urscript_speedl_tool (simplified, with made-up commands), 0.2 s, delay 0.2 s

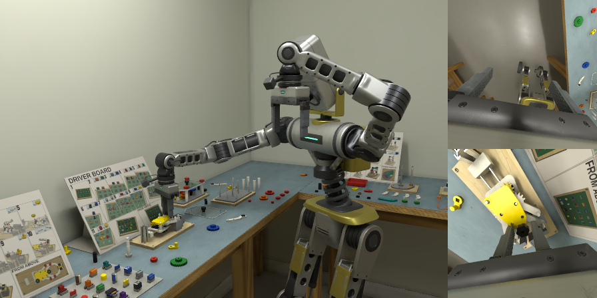R -235 546 1551, 0 100 0, -62 0 79, 33. L 178 167 1129, 0 100 0, -50 0 87, 110. Base. Camera 629, 0 19 98, 100 2 0

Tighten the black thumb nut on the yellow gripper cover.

right: speedl(in_tool([0.001, -0.002, 0.001, 0.00, 0.00, -2.03]), a=5)
right: rq_move(179)
left: speedl(in_tool([0.000, 0.000, 0.000, 0.00, 0.00, 0.00]), a=5)
left: rq_move(0)
set_base([0.000, 0.000, 0.00])
